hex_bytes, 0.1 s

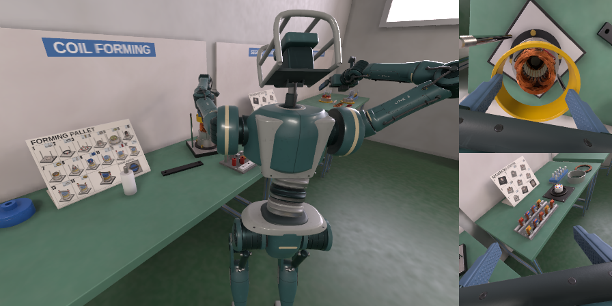R 522 155 1094, -2 47 88, 100 0 3, 110. L -143 361 1313, 1 100 0, -62 1 -78, 96. Base. Camera 599, 1 43 90, 100 -2 0

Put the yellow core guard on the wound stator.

800800800800800800000801806858800800800000800800800
